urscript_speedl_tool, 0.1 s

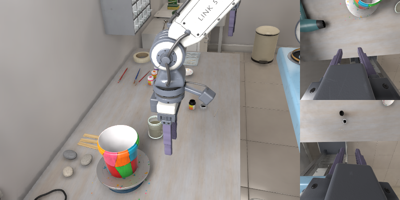R 294 386 996, 1 100 -1, 37 1 93, 31. L 23 456 471, 0 100 0, 27 0 96, 44. Camera 738, -4 57 82, 100 6 0

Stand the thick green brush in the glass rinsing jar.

speedl(in_tool([0.131, -0.026, 0.089, 0.12, -0.04, 0.57]), a=5) # right
rq_move(157) # right
speedl(in_tool([0.000, 0.000, 0.000, 0.00, 0.00, 0.00]), a=5) # left
rq_move(114) # left
